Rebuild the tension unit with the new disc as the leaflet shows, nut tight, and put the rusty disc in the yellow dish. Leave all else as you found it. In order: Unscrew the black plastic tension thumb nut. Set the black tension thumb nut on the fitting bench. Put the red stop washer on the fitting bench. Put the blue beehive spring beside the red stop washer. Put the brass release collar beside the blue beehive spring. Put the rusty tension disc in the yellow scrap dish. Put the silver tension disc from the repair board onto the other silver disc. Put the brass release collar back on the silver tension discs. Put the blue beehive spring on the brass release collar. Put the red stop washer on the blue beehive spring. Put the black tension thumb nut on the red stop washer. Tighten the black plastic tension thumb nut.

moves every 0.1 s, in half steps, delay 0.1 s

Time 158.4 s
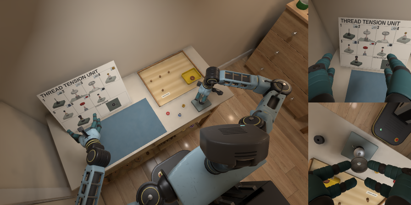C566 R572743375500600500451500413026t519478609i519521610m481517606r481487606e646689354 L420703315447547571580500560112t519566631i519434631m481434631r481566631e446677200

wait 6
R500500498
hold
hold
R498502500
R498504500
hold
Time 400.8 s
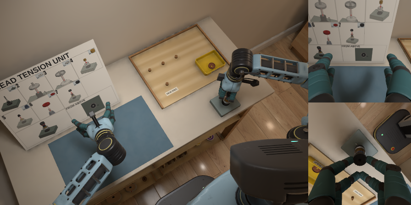C566 R571741374499600500476500403021t518482631i519519631m481506627r481495626e646692354 L447728343458557571586500551112t519566631i519434631m481434631r481566631e434688236

R504498506500554498500
R504498506500552500500
R504498506500552500500
R504498504500548500500
R504498504500542500500t501519492i499470486
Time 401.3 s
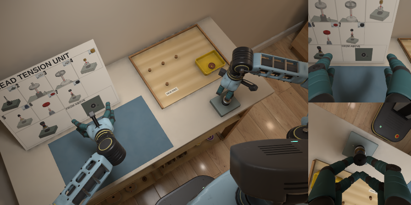C566 R572741376500600500444500417021t518482631i519519631m481506627r481495626e646693354 L447728342458557571586500551112t519566631i519434631m481434631r481566631e435688236

R502498502500530500500i499471486
R500498500500518500500i499471486
R500498500500512500500i499471486
R500498498500508500500i499471486
R500498498500500500500i499471486
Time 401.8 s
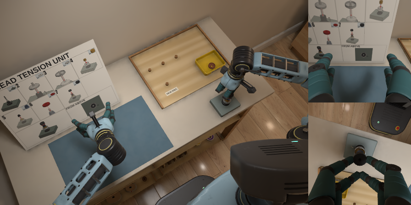C566 R573741376500600500430500428021t518482630i519519631m481506627r481495626e646693354 L447728343458557571586501551112t519566631i519434631m481434631r481566631e434688236

Ri499471486
Ri499471486
Ri499471486
Ri499471486
Ri499471486
R500498498500502500500i499471486
R500498498500504500500i499471486
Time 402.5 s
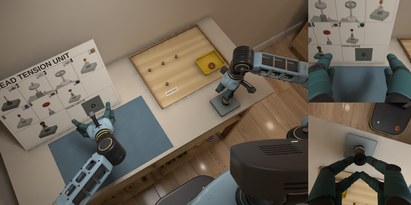C566 R573741376500600500431500428021t518482630i519519631m481506627r481495626e646693354 L447728342458557571586500551112t519566631i519434631m481434631r481566631e434688236

R500498498500508500500i499471486
R500498500500510500500i499471486
R500498500500514500500
R502498500500518500500
R502498500500520500500
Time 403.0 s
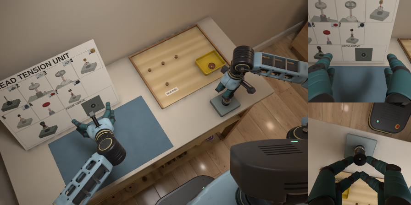C566 R573741376500600500427500431021t518482630i519519631m481506627r481495626e646693354 L447728342458557571586500551112t519566631i519434631m481434631r481566631e434688236

R502498500500522500500
R502498500500522500500
R502500500500522500500
R502500500500522500500
R502498500500522500500
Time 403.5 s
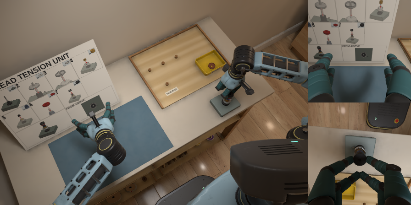C566 R573741377500600500419500442021t518482630i519519631m481506627r481495626e646692354 L447728342458557571586500551112t519566631i519434631m481434631r481566631e435688236

R502498500500522500500
R502498500500522500500
R502498500500520500500
R502498500500516500500
R502498500500512500500
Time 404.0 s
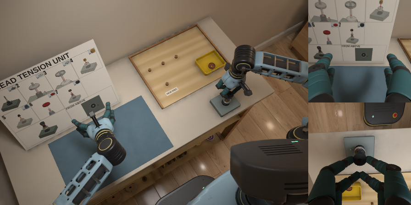C566 R574741377500600500412500453021t518482630i519519631m481506627r481495626e647692354 L447728342458557571586500551112t519566631i519434631m481434631r481566631e434688236

R502498500500510500500
R502498500500508500500
R502498498500508500500
R502498500500512500500
R502498500500516500500
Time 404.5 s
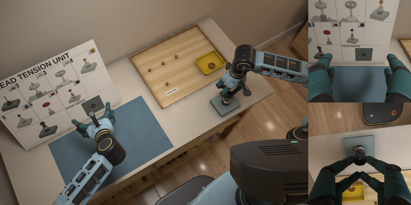C566 R574741377500600500409500458021t518482630i519520631m481506627r481495626e647692353 L447728342458557571586500551112t519566631i519434631m481434631r481566631e434688236

R502498500500520500500
R504498498500522500500
R504498498500522500500
R504498498500522500500
R502498498500520500500
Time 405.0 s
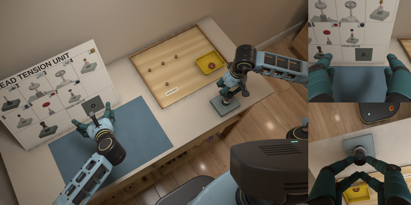C566 R575741377500600500405500470021t518482630i519519631m481506627r481495626e647692353 L447728342458557571586500551112t519566631i519434631m481434631r481566631e434688236

R502498498500516500500
R502498498500512500500
R502498498500510500500
R502498498500508500500
R502498498500508500500
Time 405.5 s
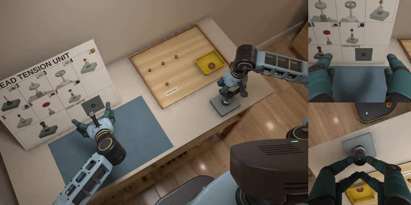C566 R575741378500600500402500478021t518482630i519519631m481506627r481495626e648692353 L447728342458557571586500551112t519566631i519434631m481434631r481566631e435688236

R502498498500508500500
R502498498500508500500
hold
R500498498500506500500
R500498498500506500500
